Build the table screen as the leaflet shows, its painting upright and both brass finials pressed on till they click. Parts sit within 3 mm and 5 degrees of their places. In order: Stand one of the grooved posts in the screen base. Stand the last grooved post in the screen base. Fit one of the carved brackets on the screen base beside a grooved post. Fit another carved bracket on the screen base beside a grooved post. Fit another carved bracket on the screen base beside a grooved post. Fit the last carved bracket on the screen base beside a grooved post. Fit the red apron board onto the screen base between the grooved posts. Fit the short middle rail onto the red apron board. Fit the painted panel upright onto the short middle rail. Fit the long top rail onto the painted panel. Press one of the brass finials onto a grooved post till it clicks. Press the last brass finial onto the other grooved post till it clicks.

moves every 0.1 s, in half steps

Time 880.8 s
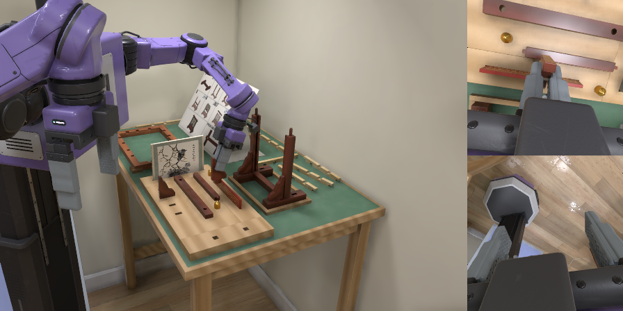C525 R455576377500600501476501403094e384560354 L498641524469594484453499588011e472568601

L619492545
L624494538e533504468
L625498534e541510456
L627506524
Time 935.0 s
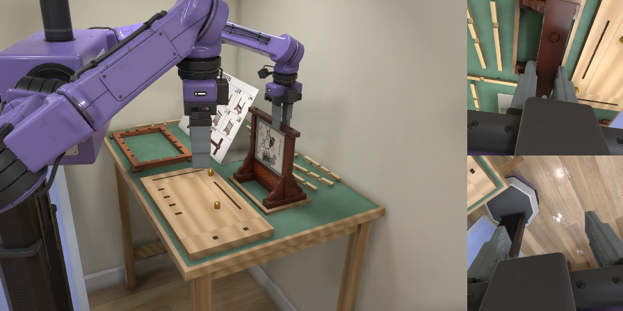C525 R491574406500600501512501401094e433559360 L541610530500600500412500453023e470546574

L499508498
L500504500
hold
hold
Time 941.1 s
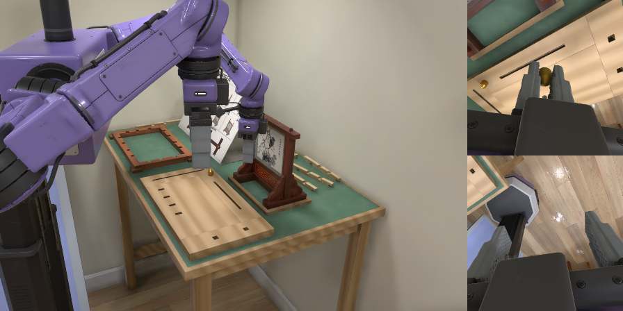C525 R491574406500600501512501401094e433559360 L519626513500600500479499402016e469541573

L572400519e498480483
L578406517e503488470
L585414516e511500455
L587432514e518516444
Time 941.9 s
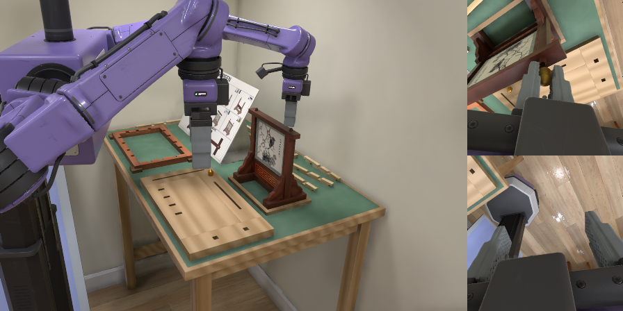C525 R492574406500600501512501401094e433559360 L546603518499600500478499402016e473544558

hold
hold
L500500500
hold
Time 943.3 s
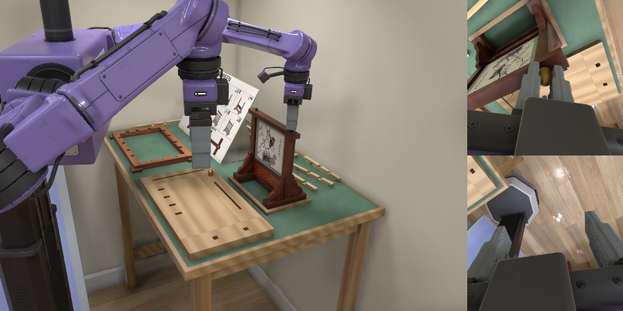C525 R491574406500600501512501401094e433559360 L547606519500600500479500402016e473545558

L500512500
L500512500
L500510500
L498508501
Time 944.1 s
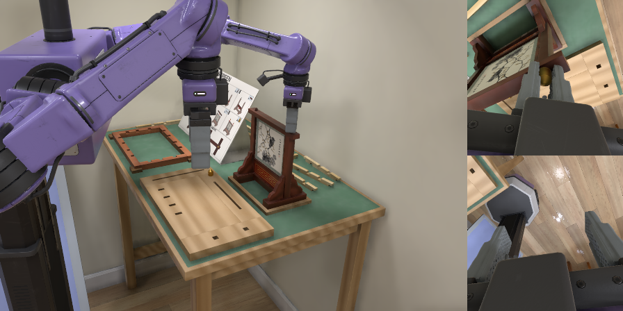C525 R491574406500600501512501401094e433559360 L547608519500600500479500402016e473546558

hold
R500496500
hold
L500500500500500500522
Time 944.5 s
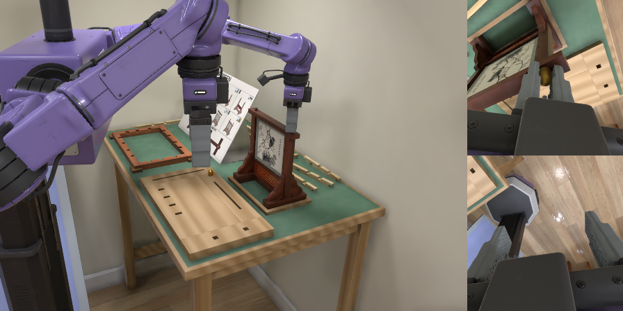C525 R491574406499600501512501401094e433558360 L547608519500600500479500402016e473546558

hold
hold
hold
hold
L500486500
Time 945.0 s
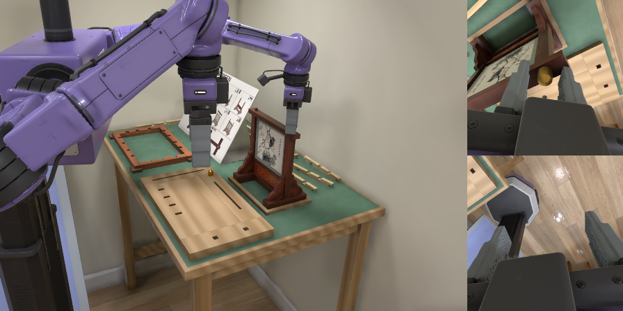C525 R491574406500600501512501401094e433558360 L547608519500600500479500402038e473546558

L499472498
L493466501
L486472505
L467486511
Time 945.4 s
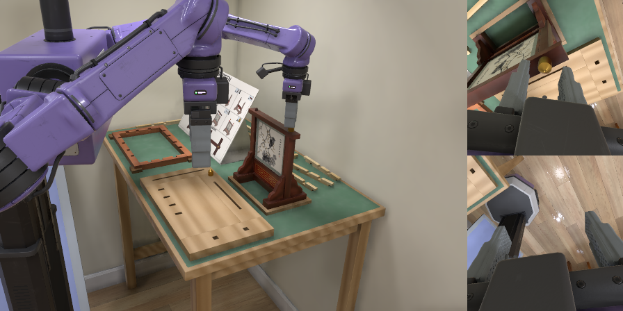C525 R491574406500600501512501401094e433558360 L545602519500600500478500402038e472543559

L448500516
L426518525e473466582
L411532532e469472589
L410550539e467486590
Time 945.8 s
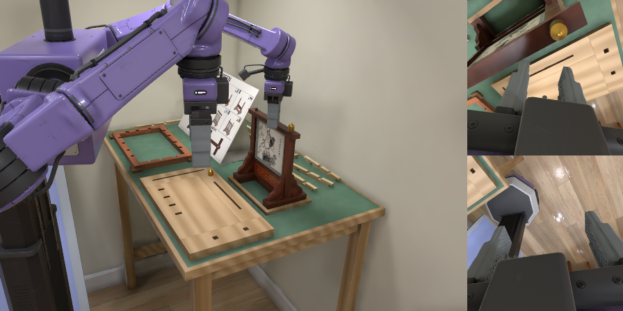C525 R491574406499600501512501401094e433558360 L532606523501600500479500402038e468536572

L413564544e468498581
L420576549e470508575
L424582550e471514568
L427582553e472518565
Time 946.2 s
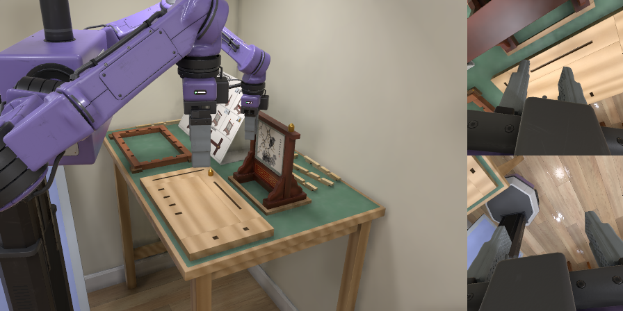C525 R491574406499600501512501401094e433558360 L518620532501600500479500402038e462537587

L427580553e470522560
L426578555e469524559
L424578553e467526556
L424578553e467528553
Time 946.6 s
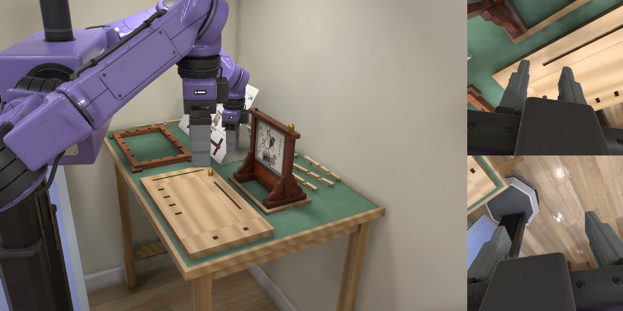C525 R491574406499600501512501401094e433558360 L505634542500600500479500402038e456541598

L423576552e464528550
L430572551501498502500e467528545
L439566546e471526536
L454554535e478524530
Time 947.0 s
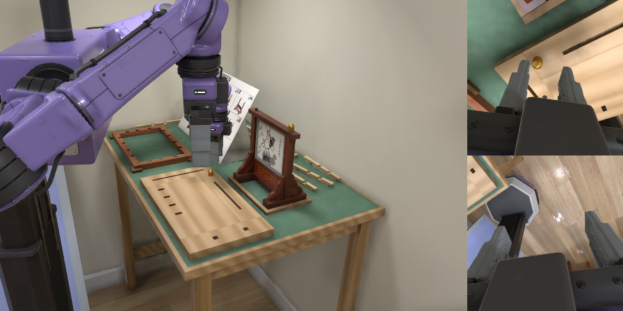C525 R491574406499600501512501401094e433558360 L492647551500600500479500402038e450546606

L466540525
L479522513
hold
hold
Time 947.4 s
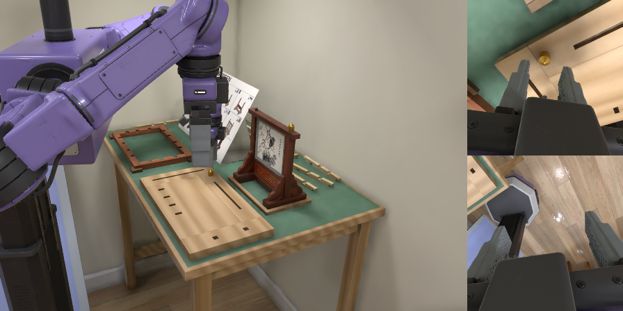C525 R491574406500600501512501401094e433558360 L489651553500600500479500402038e447549609

L500500500
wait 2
L500512500
L500526500
L498542501
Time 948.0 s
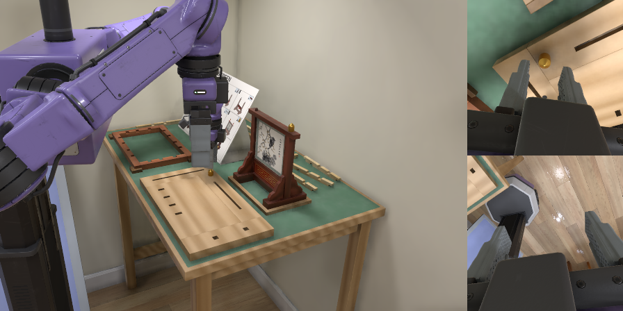C525 R491574406500600501512501401094e433558360 L489654553500600500479500402038e448549608

L498548501
L498546501
L500538500
L500522500
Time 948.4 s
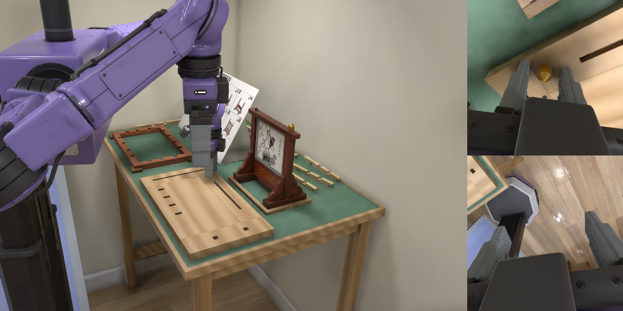C525 R491574406500600501512501401094e433558360 L489662553499600500479500402038e451553606

hold
L500502500
hold
hold
L500500500500500500462
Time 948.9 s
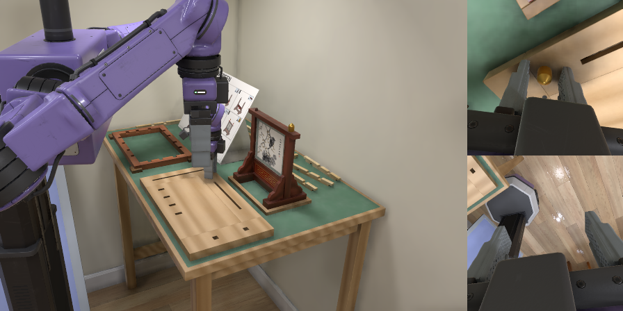C525 R491574406500600501512501401094e433558360 L489663553500600500479500402038e452554606

Le495506504
hold
hold
L500498500
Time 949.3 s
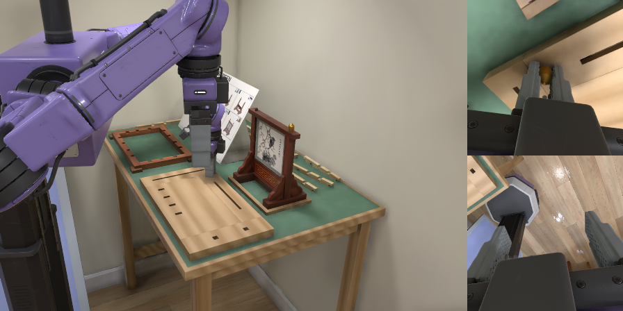C525 R491574406500600501512501401094e433558360 L489663553500600500479500402016e451554606

L500482500
L501458502
L504426502
L506402500e467456521
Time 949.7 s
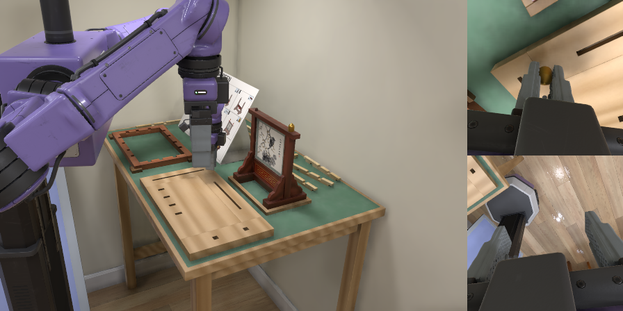C525 R492574406499600501512501401094e433558360 L489654553500600500479500402016e449551608

L513386502
L524378506
L542382511
L560388514e489462494
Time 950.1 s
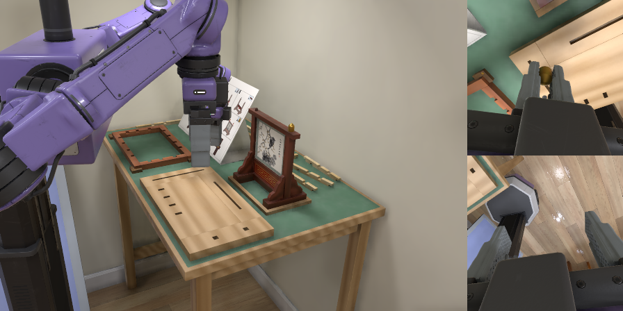C525 R491574406500600501512501401094e433558360 L494632555500600500479500402016e443541610

L573396516e501470486
L580400518e508472482
L580402518e513470475
L578400517e517470471
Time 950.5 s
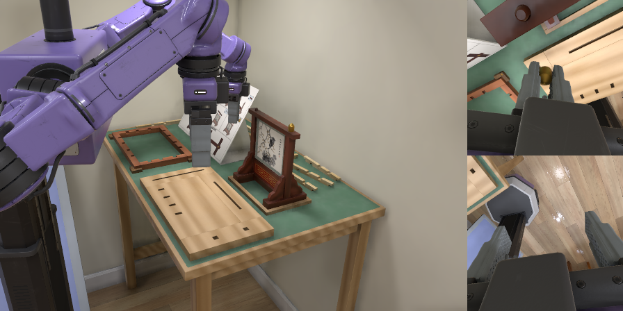C525 R491574406500600501512501401094e433558360 L508614558499600500479500402016e444536607

L578414517
L580432515
L570462513500500500500
L553486509
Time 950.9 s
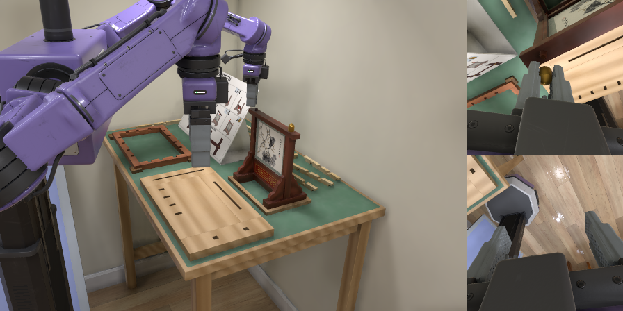C525 R491574406500600501512501401094e433558360 L522603560499600500479500402016e449532600

L531500505
hold
hold
hold
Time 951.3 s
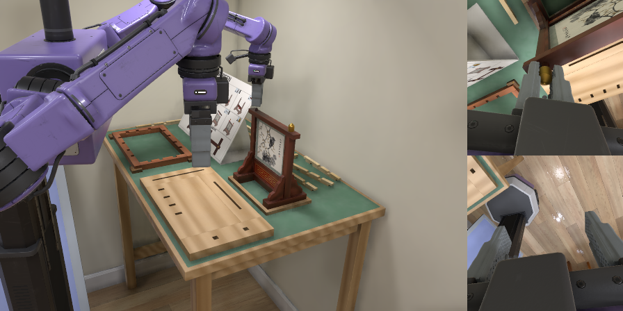C525 R491574406500600501512501401094e433558360 L525603561499600500479500402016e451533598

L500500500
hold
L501504502
L500508500
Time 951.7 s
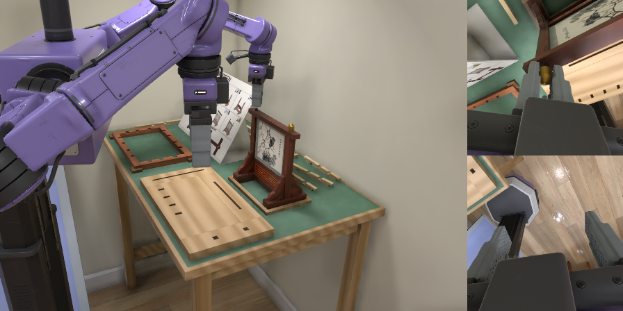C525 R492574406499600501512501401094e433558360 L525604561499600500479500402016e451533598

L500510500
L500512500
L500512500
L499512498
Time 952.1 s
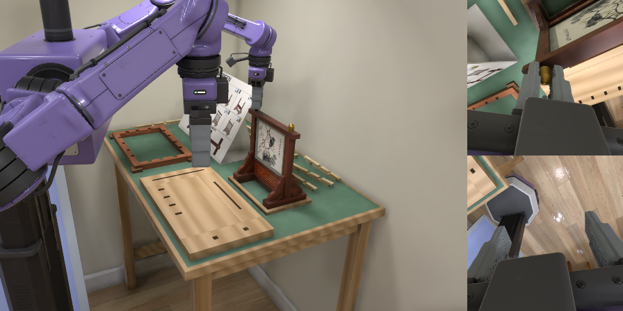C525 R491574406500600501512501401094e433558360 L525606561499600500479500402016e452534598

L499512498
L497510500
L498510501e500510506
L498510501
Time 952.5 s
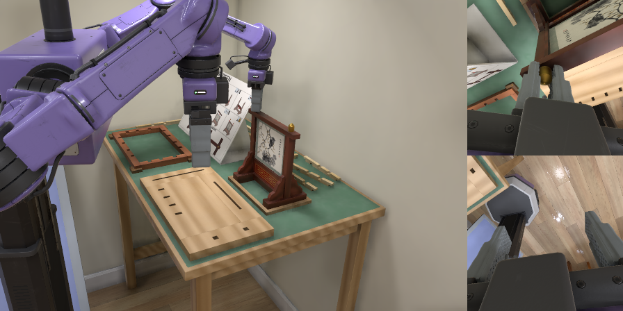C525 R491574406500600501512501401094e433558360 L525607561499600500479500402016e452535598

hold
L500504500
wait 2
R501496502 L501500502
hold
